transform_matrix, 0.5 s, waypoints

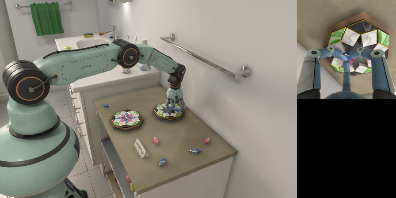R 663 148 25, 0 0 -100, -60 80 0, 22, tips 0 -20 133, 14 9 132, -18 11 133. Base. Camera 73 -761 732, 37 78 -51, 90 -43 -1
matrix: -0.801 -0.598 -0.002 0.663 -0.598 0.801 0.000 0.148 0.002 0.002 -1.000 0.025; gripper: 0.022; thumb: 0.000 -0.020 0.133; index: 0.014 0.009 0.132; middle: -0.018 0.011 0.133
base: 0.000 0.000 0.000

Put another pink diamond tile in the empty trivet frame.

matrix: -0.812 -0.584 -0.003 0.657 -0.584 0.812 0.000 0.143 0.002 0.002 -1.000 0.034; gripper: 0.033; thumb: 0.000 -0.025 0.133; index: 0.020 0.012 0.132; middle: -0.022 0.012 0.133
